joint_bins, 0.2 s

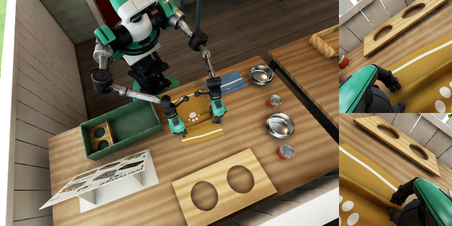R joints 115 33 -113 79 -115 52 -102, 709 -154 812, 6 11 -99, 96 -26 3, 5, tips 16 40 121, 23 59 124, 6 61 122, -10 40 61, -21 40 55. L joints 90 10 -64 46 57 -56 19, 759 31 815, 1 -12 -99, -96 27 -4, 26, tips 16 -27 124, 24 -68 126, 6 -69 125, -10 -40 66, -22 -39 58. Torso joints 144. Base. Camera 976 -335 1733, -40 18 -90, 59 80 -10

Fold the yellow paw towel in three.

128 128 128 128 128 128 128 27 127 126 129 128 128 128 128 128 128 128 128 127 128 128 127 128 128 128 128 128 128 128 29 130 114 125 127 134 126 128 134 126 128 128 126 129 127 125 128 128 128 128
